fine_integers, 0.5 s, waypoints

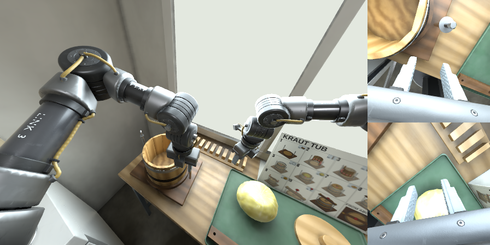R 503 -215 192, 7 5 -100, 61 -79 0, 42. L 418 33 228, 8 -2 -100, -27 -96 0, 42. Base. Camera 136 6 681, 78 7 -62, 9 -100 0
50317,-21522,19208,-29499,-9981,-1341,4160,41794,3270,22842,31019,-4230,1314,4169,0,0,0

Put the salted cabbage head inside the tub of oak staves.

47205,-30518,18913,-31331,-2331,-549,4160,43659,-7417,21494,31369,2085,591,4169,-4,0,-6
